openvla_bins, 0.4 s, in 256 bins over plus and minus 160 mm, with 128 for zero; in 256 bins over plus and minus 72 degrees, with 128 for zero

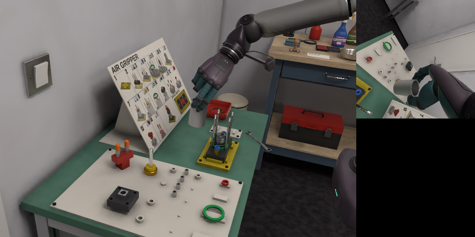R 61 -45 919, -51 68 53, -34 41 -85, 41, tips 15 18 124, 23 74 126, 6 74 125, -10 42 56, -22 42 51. Base. Camera 588, 6 -89 -46

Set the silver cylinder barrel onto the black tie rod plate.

169 107 164 128 128 128 69 128 128 128 128 128 128 128 128 128 128 128 128 128 128 128 128 128 128
